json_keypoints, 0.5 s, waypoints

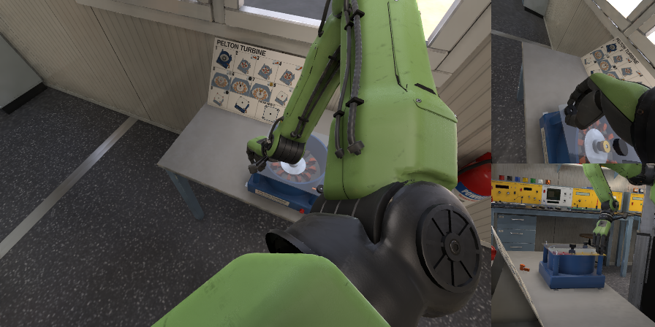R 373 -294 174, -5 -2 -100, 98 -20 -4, 18, tips 15 29 124, 23 63 125, 6 62 125, -10 40 64. Base. Head -37 57. Camera 105 -43 748, 43 -33 -84, -61 -80 0
{"arm": {"points": [378.9, -292.5, 294.1, 354.4, -290.4, 175.1, 392.0, -298.3, 173.5], "thumb": [14.7, 29.1, 124.1], "index": [23.5, 63.3, 124.8], "middle": [6.1, 61.8, 125.1], "ring": [-9.9, 39.9, 64.0]}, "base": [0.0, 0.0, 0.000], "head": [-0.651, 1.001]}

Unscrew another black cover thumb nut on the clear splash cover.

{"arm": {"points": [384.6, -294.7, 294.6, 361.7, -294.7, 176.3, 385.1, -294.6, 174.1], "thumb": [16.6, 44.2, 119.6], "index": [22.6, 56.2, 123.0], "middle": [5.9, 54.3, 121.8], "ring": [-9.9, 39.9, 59.5]}, "base": [-0.1, 0.0, 0.000]}
